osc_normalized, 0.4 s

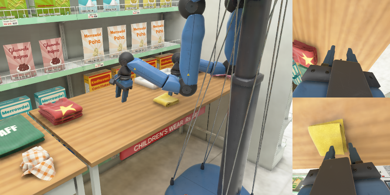R 340 -32 857, 1 13 -99, -11 -99 -13, 46. L 389 371 943, 26 -1 -97, -96 5 -26, 40. Base. Camera -518 1152 1454, 62 -67 -40, -74 -68 -1

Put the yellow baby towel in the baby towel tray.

[0.004, 0.013, -0.126, 0.000, 0.000, 0.000, 0.03, 0.000, 0.000, 0.000, 0.000, 0.000, 0.000, 0.15, 0.000, 0.000, 0.000]
